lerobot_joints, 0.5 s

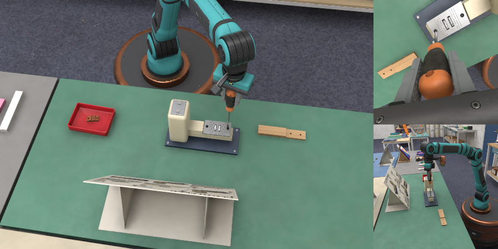R joints -28 18 62 0 100 -134, 727 359 251, 0 0 -100, -31 -95 0, 33. Camera 1518 351 1295, -54 -9 -83, -14 99 -2
{"j1.pos": -28.4, "j2.pos": 17.5, "j3.pos": 61.8, "j4.pos": -0.1, "j5.pos": 100.4, "j6.pos": -133.8, "grip.pos": 30}

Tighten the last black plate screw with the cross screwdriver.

{"j1.pos": -28.5, "j2.pos": 17.7, "j3.pos": 61.7, "j4.pos": -0.1, "j5.pos": 100.5, "j6.pos": -163.2, "grip.pos": 1}
